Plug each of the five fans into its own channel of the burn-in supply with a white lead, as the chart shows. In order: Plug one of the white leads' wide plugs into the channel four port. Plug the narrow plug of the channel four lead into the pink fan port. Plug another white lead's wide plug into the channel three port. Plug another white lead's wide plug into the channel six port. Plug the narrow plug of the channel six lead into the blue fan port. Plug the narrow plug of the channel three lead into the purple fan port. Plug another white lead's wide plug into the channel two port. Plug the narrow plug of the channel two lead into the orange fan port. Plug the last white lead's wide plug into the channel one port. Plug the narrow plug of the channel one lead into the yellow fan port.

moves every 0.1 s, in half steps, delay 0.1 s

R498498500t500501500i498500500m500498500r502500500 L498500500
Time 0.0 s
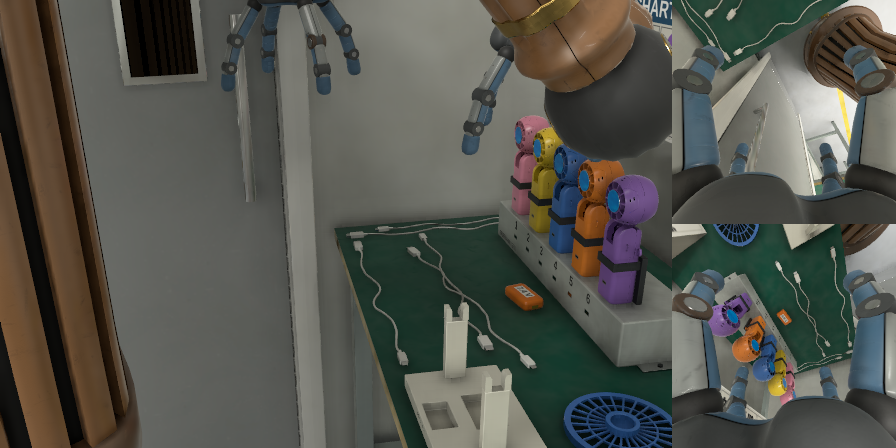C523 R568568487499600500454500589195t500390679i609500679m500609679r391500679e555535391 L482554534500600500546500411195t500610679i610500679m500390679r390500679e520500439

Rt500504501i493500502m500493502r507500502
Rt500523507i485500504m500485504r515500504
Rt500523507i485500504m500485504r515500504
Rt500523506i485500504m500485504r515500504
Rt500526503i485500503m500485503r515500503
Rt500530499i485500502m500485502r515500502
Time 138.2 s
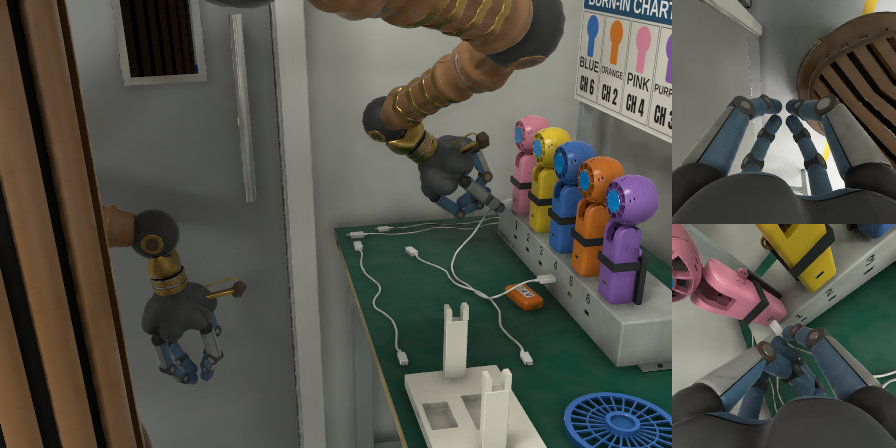C523 R573625567573567512434574488000t500536615i510500680m500493639r490500679e557530473 L432683519513599509582494443015t500518679i518500678m500482679r483500678e328574493

R504484500497506526500
R504490500498504516500
hold
hold
R504496498
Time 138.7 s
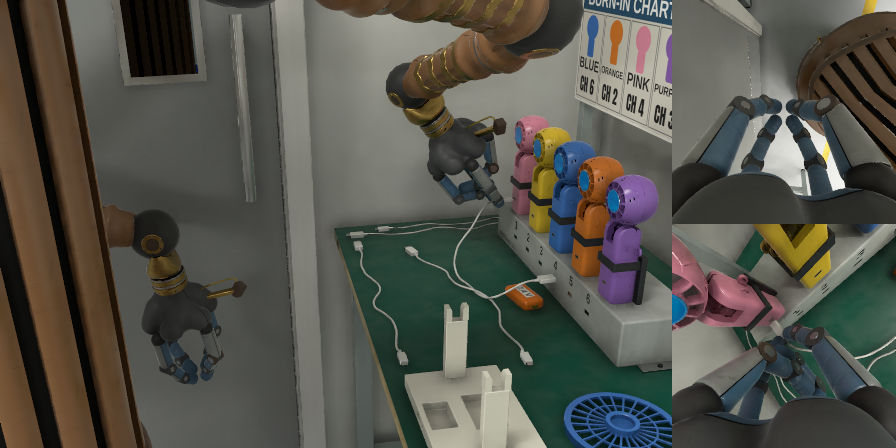C523 R573622568560580507421560490000t500535615i510500680m500493639r490500679e561527470 L432683519513599509582494443015t500518679i518500678m500482679r483500678e328574493

R508496497
R512496499
R514496499
R514496499i499497498r501496499
R516496498i501493499r501493498
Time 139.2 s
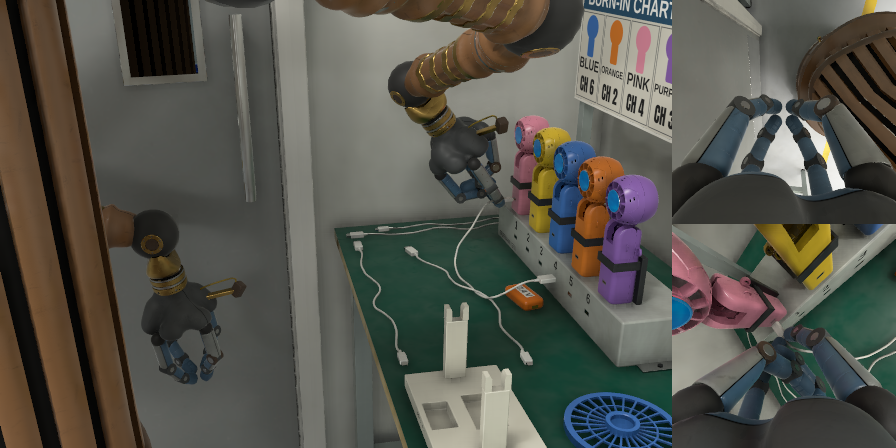C523 R574622568559580507420560490000t500535615i510503680m500493639r490503679e561527470 L432683519513599509582494443015t500518679i518500678m500482679r483500678e328574493

R518496498t500499505i501490499r502490498
R520498498i499490498
Ri497490498r502490499
Ri494490498r502491500
hold
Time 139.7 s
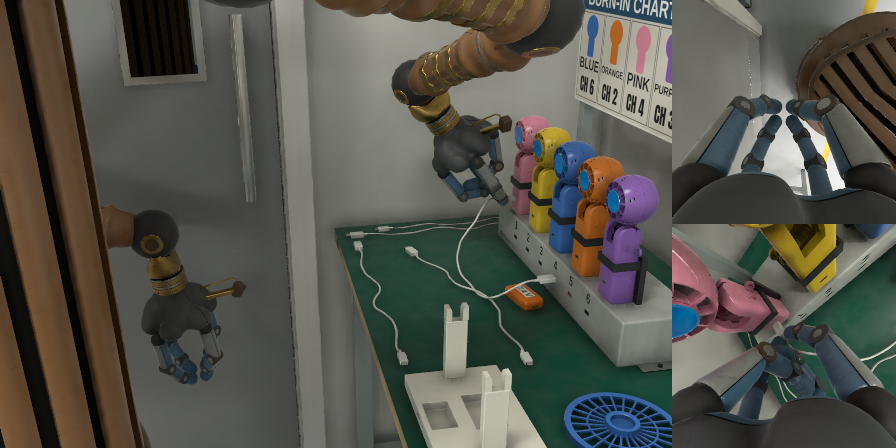C523 R576622568559580507420560490000t500535615i512501679m500493639r490500678e561527470 L432683519513599509582494443015t500518679i518500678m500482679r483500678e328575493

hold
hold
R510500497
R506502495
R502504496
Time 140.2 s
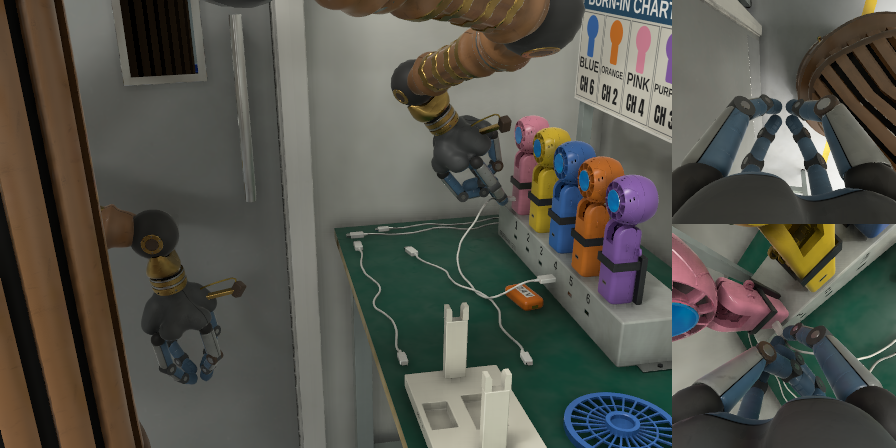C523 R575622568559580507420559490000t500535615i511499680m500493639r490499679e561527470 L432683519513599509582494443015t500518679i518500678m500482679r483500678e328575493

R499502494
hold
R504498496i498506499r501506499
Rt500499506i498510498r502510498
Rt500499507i497510498r503510498
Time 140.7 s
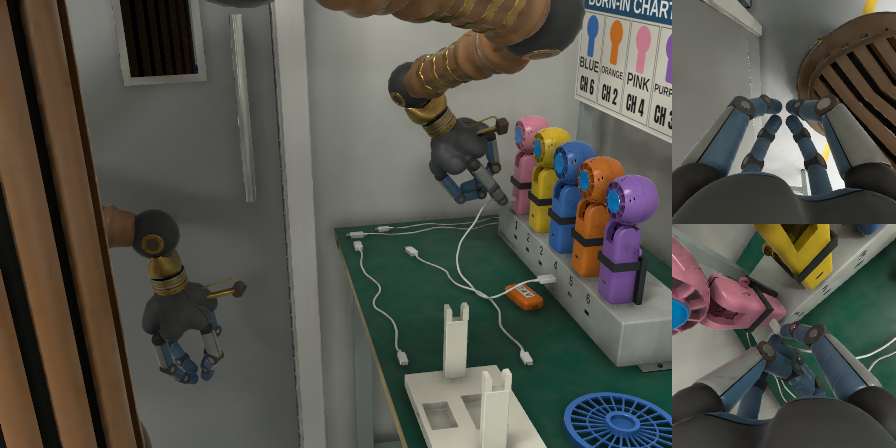C523 R574622568559580507421560490000t500535615i511496679m500493639r489496680e561527470 L432683519513599509582494443015t500518679i518500678m500482679r483500678e328574493

Ri496508497r506508496
Ri495503498r507504496
Ri495497498r509499496
Rt500499505i506500501r494502501
Rt500499504i506500501
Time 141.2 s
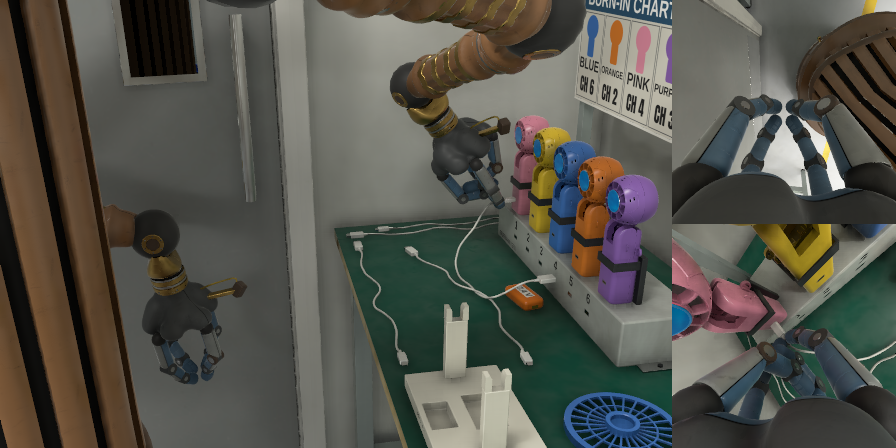C523 R575622567560580507421560490000t500535615i509506678m500493640r489504679e561527470 L432683519513599509582494443015t500518679i518500678m500482679r483500678e328574493

Ri506501501r494505501
Rt500499505i506498500r494499500
Rt500499506i506496500r494496500
Rt500500507i504495500r496494500
Rr499496499
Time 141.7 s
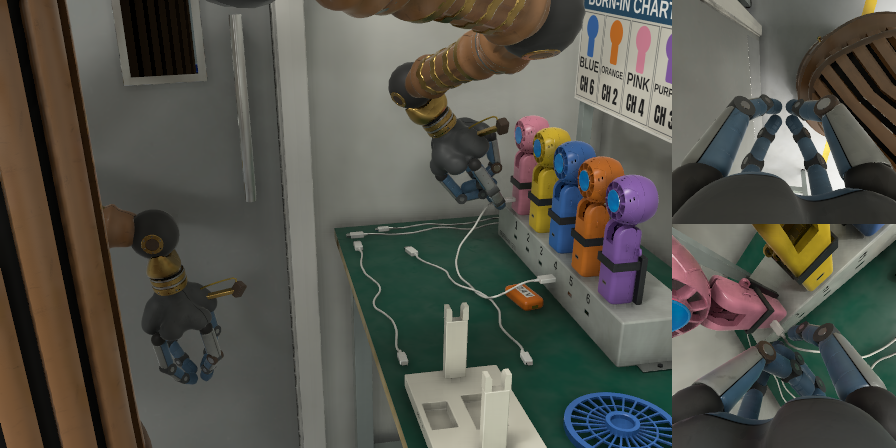C523 R575622568560580507421560490000t500535614i517504679m500493639r481505679e561527470 L432683519513599509582494443015t500518679i518500678m500482679r483500678e328574493

Rr501497499
Ri500499500
Rt500499505r500499500
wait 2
R489482495500500502500
R477468494500498502500t500499506
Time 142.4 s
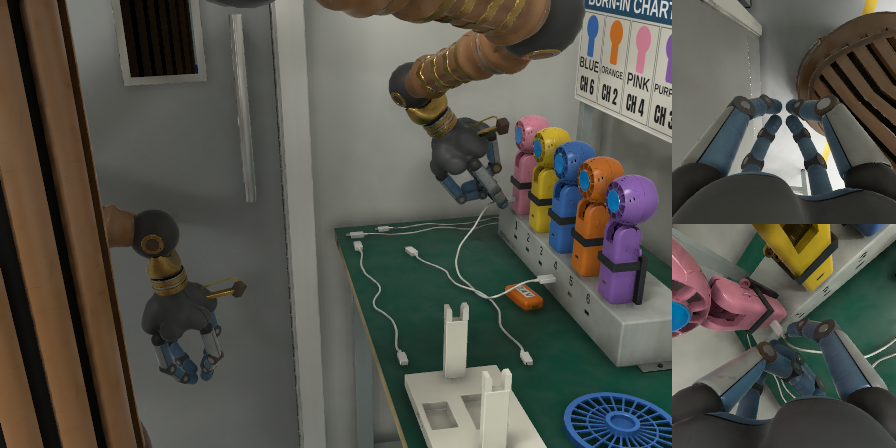C523 R575622568560580507421560490000t500535615i519500679m500493639r480500679e561527470 L432683519513599509582494443015t500518679i518500678m500482679r483500678e328574493

R467466491500492502500t500499507
R457472489498486502500
R438476486498476502500e515478490
R424482484500464500500e519474486
R431488479500454500500t500499505
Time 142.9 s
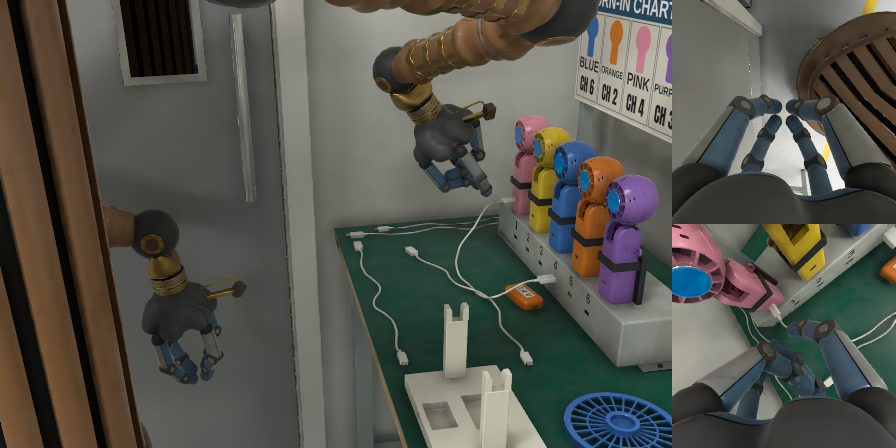C523 R564615566557581514421558480000t500535615i519500679m500493639r480500679e565522467 L432683519513599509582494443015t500518679i518500678m500482679r483500678e328574493

R443498476500448502500t500499504
R461508472500444500500
R475512472500444500500t500499505
R481516474500444502500t500499506e540476445
R483516474500442502500t500500507e540474441
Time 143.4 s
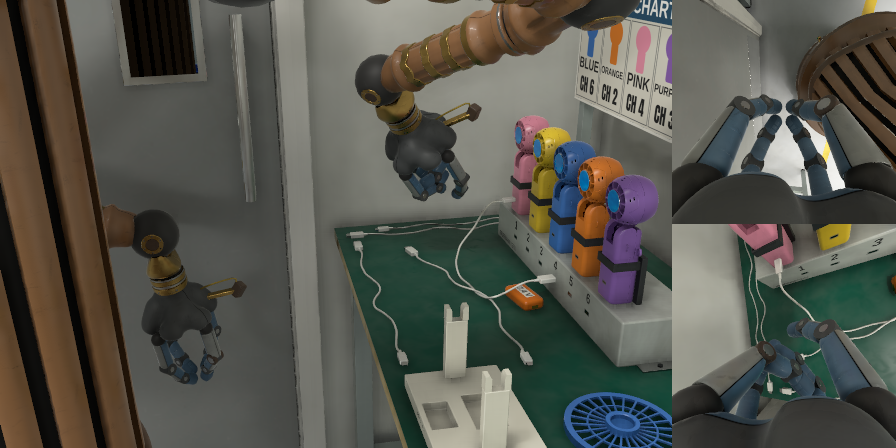C523 R549615561545581539441559446000t500535614i519500679m500493639r480500679e575517456 L432683519513599509582494443015t500518679i518500678m500482679r483500678e328574493

R483514474500442502500
R481514474500442502500
R481516474500442502500
R483518476500442502500t500499505
R488526481500442502500
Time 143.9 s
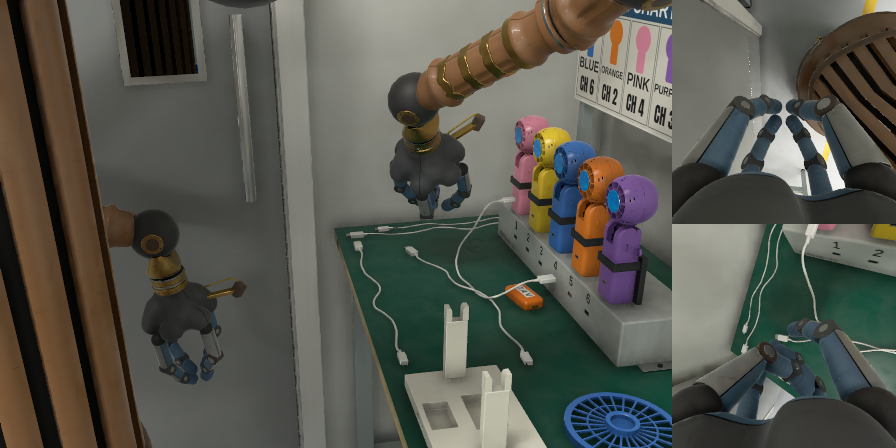C523 R543620555518581556478559422000t500535615i519500679m500493640r480500679e583510443 L432683519513599509582494443015t500518679i518500678m500482679r483500678e328574493

R489538487500444502500
R496554496500448502500
R499566506500452502500t500499506
R501560508500460502500t500499507
R503546506500472502500
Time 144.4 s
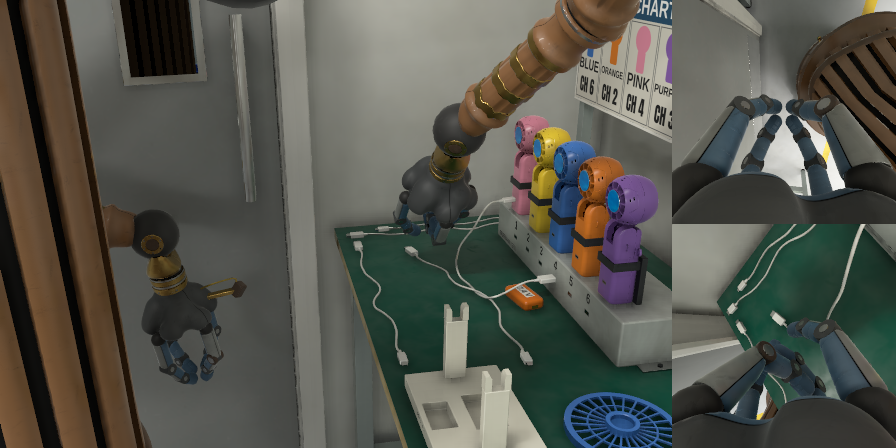C523 R539633553488581557518559421000t500535615i519500679m500493639r480500679e582504446 L432683519513599509582494443015t500518679i518500678m500482679r483500678e328574493

R502524502500486500500
hold
Rt500499505
R500498498500500500500t500499504
R500500498
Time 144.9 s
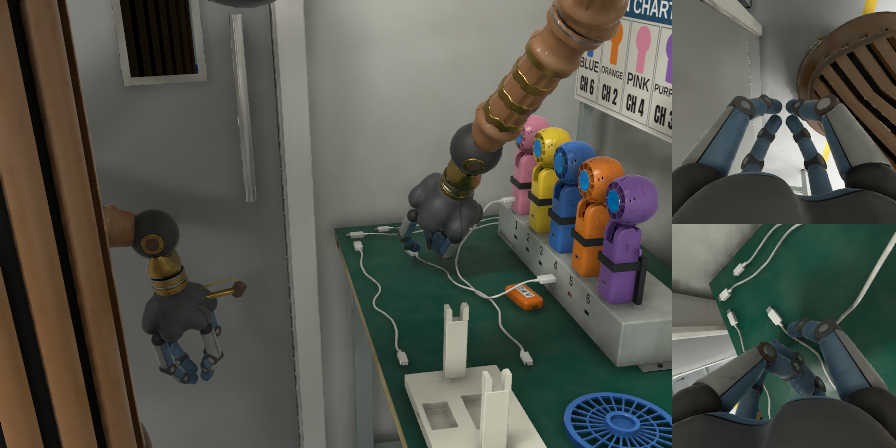C523 R539639554480581555528559424000t500535615i519500679m500493640r480500679e579504451 L432683519513599509582494443015t500518679i518500678m500482679r483500678e328574493

Rt500499505i494500499r506500499
R500498498t500499506
Rt500500506i494500499r506500499
Rt500500507i496500500r505500500
Rr503500501
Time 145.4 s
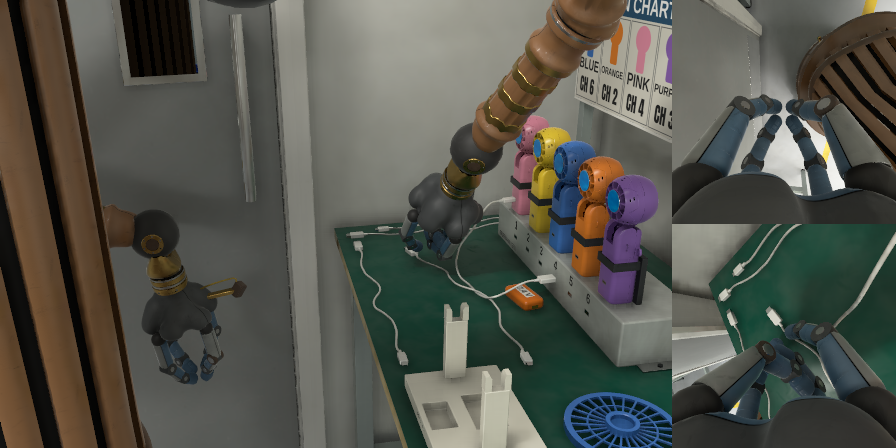C523 R539639554480581555528559424000t500535614i514500678m500493639r486500678e579504452 L432683519513599509582494443015t500518679i518500678m500482679r483500678e328574493

Rr501500501
Rt500499505
hold
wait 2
R494510505500498500500t500499506
R491520511500496500500t500499507
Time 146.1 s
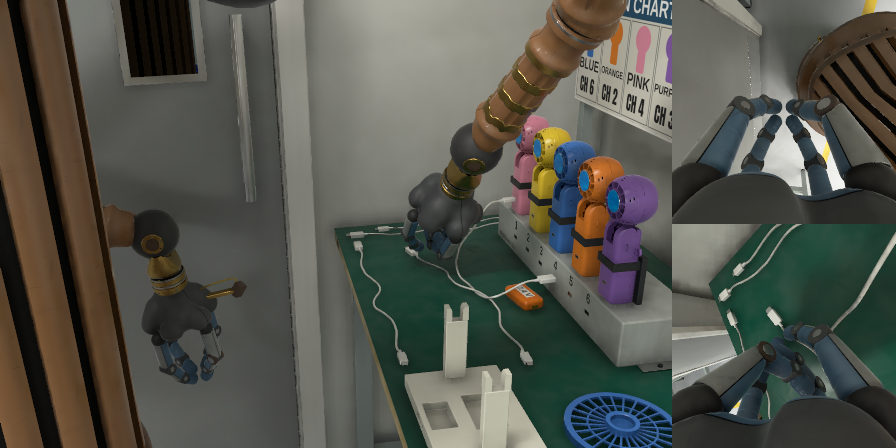C523 R539640554480581555528559424000t500535615i512500679m500493639r488500679e579504452 L432683519513599509582494443015t500518679i518500678m500482679r483500678e328574493

R489522513500496500500
R491520513
R493516511500498500500
R495510507t500499505
R497504506t500499504
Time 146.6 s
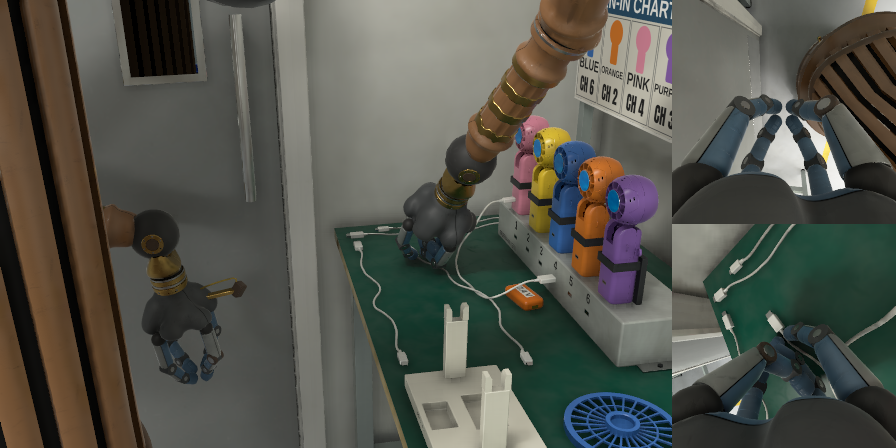C523 R537645558478581554530558425000t500535615i512500679m500493640r488500679e575507458 L432683519513599509582494443015t500518679i518500678m500482679r483500678e328574493

R495504509i501500501
R495506507t500499505i503500501
R496508500t500499506i505500502r498502501
R498508498t500500507i507502504r496503503
Ri507503504r494504503
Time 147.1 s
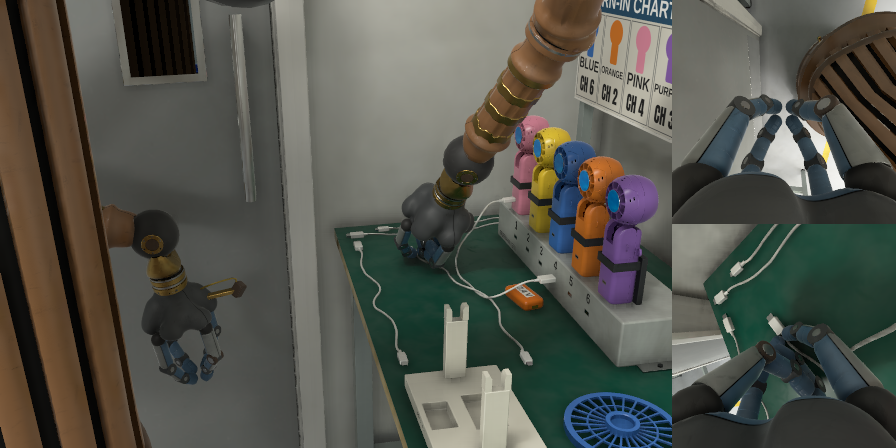C523 R536646560478581554530558425000t500535614i511498678m500493639r490499678e573508460 L432683519513599509582494443015t500518679i518500678m500482679r483500678e328574493

Ri506505504r491506505
hold
Rt500499505i488501493r511501493
Ri487501492r513501492
hold
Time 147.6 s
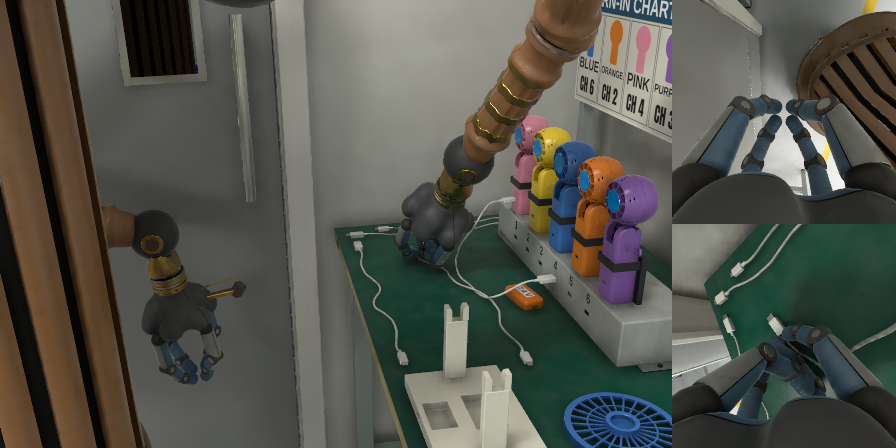C523 R536646560478581554530559425000t500535615i510499678m500493639r490499678e573508460 L432683519513599509582494443015t500518679i518500678m500482679r483500678e328574494

Ri489502493
Rt500499506r512502493
Rt500499507
hold
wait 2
Rt500499505
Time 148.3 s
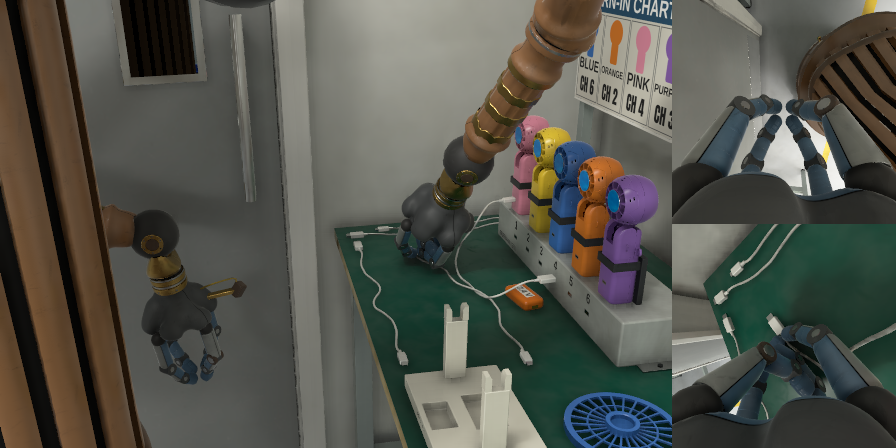C523 R536646560478581554530559425000t500535614i510498678m500493639r490498678e573508460 L432683519513599509582494443015t500518679i518500678m500482679r483500678e328574494

Rt500499504
hold
Rt500499505r511503493
R500504498t500499506
R500490496500504500500t500500507i489502494
R501476492500510500500
R502470484500522500500r512500493
R505472473500534498500i489499493
R506472465502544500500t500499505e541562413
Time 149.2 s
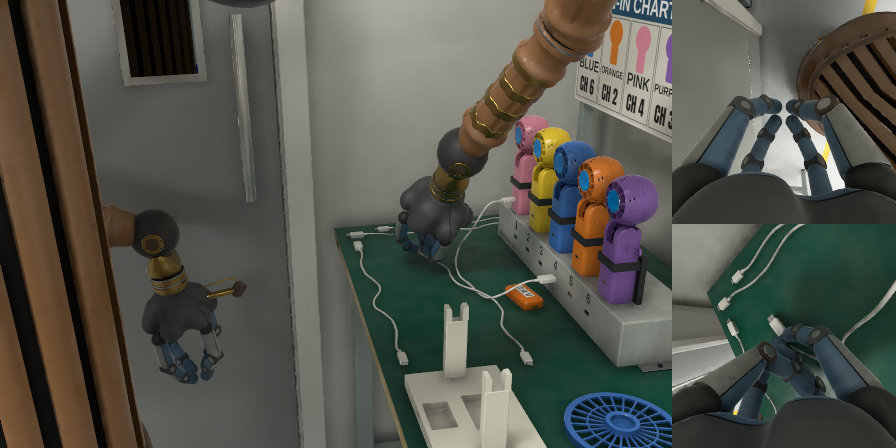C523 R537642558485581556521558421000t500535615i510501678m500493640r491501677e577508455 L432683519513599509582494443015t500518679i518500678m500482679r483500678e328574493

R508468463502550500500r511501493e535570412
R510468463500552500500i488500493
R511468467500554498500
R515474468502556498500
R521482468502556498500
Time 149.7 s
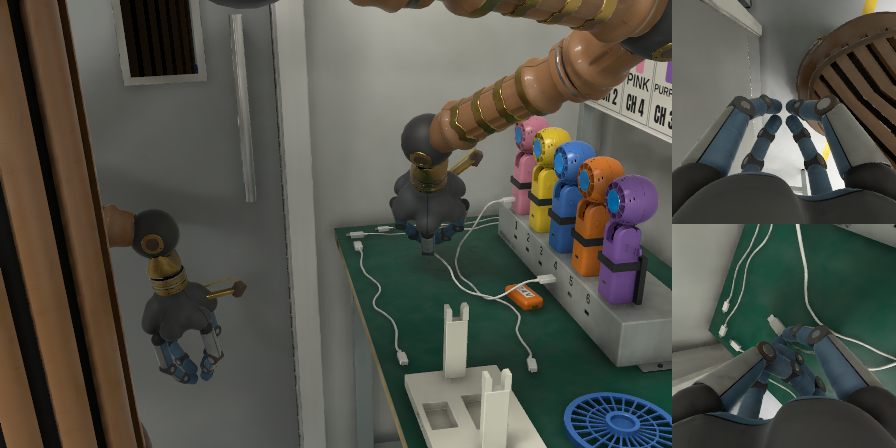C523 R541633548513581557482558421000t500535615i510501678m500493639r491501677e584523436 L432682519513599509582494443015t500518679i518500678m500482679r483500678e328574493

R527490469500554498500
R531494473500554498500
R533496474500554498500
R533498474500556498500
R535498474500556498500
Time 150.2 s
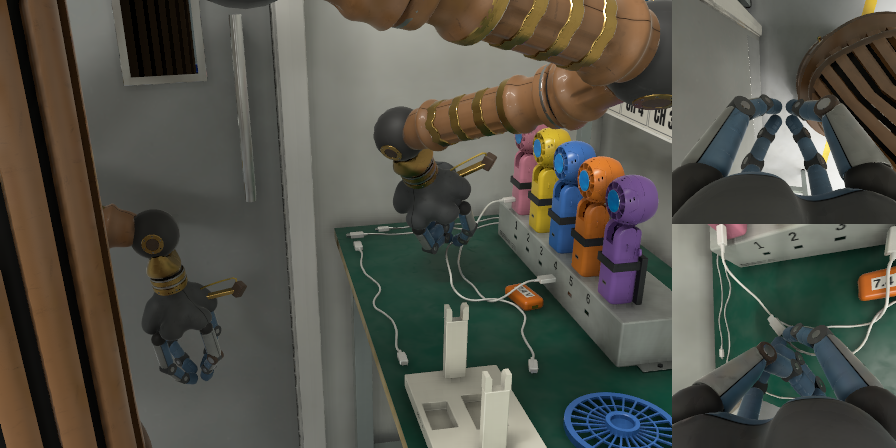C523 R550631540539581543445558440000t500535615i510501678m500493640r491501677e582535433 L432683519513599509582494443015t500518679i518500678m500482679r483500678e328574494

R535498472500554498500
R535498474500554498500
R538500476500554498500
R542514477500548498500
R546526479500542498500
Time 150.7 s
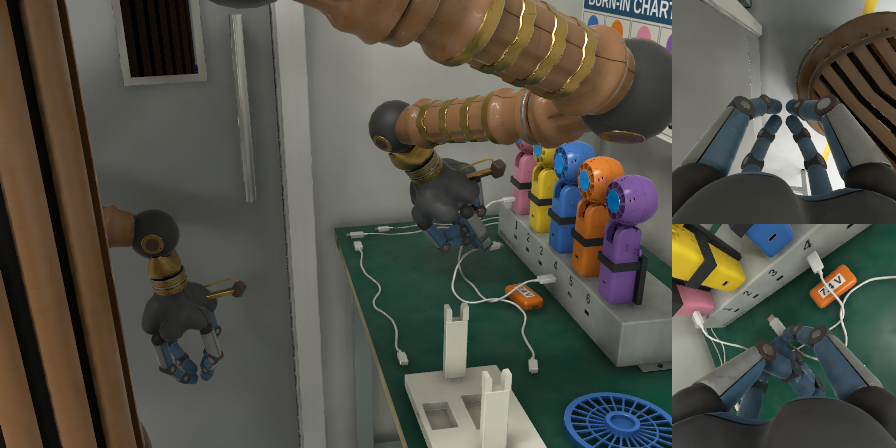C523 R560630533554581521424558471000t500535614i510501678m500493639r491501677e577544435 L432683519513599509582494443015t500518679i518500678m500482679r483500678e328574493

R542530483498528500500
R531526489500516500500
R517514494
R504504498500502498500
hold
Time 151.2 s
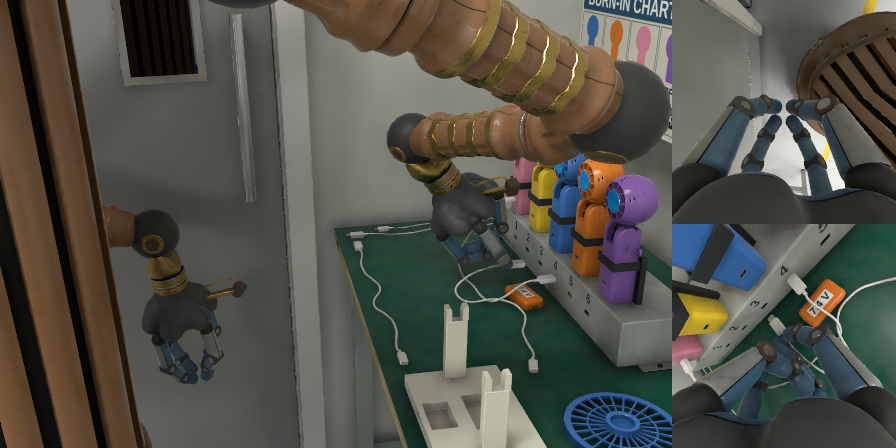C523 R570637529558581507419558490000t500535615i510501678m500493639r491501677e574550435 L432683519513599509582494443015t500518679i518500678m500482679r483500678e328574493

hold
R508498497
R518500496500502500500
R518500498
R512498499
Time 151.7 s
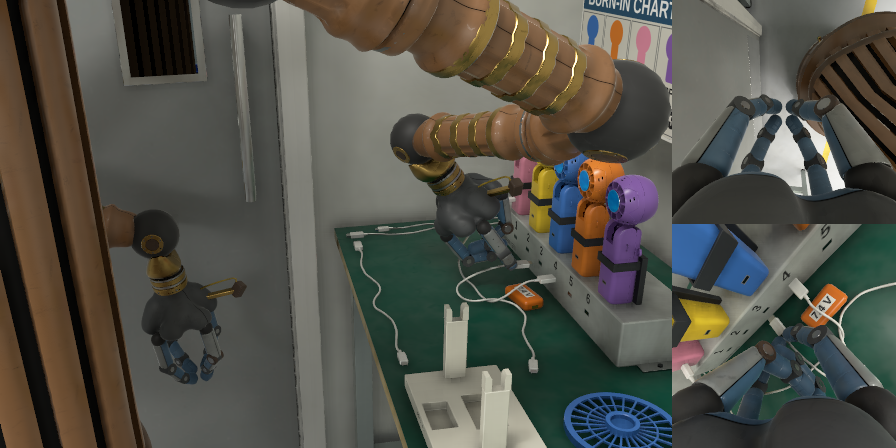C523 R572637529558581506420559490000t500535614i510501678m500493639r491501677e574550435 L432683519513599509582494443015t500518679i518500678m500482679r483500678e328574493

hold
R502498498
hold
hold
R504498498
R508498497
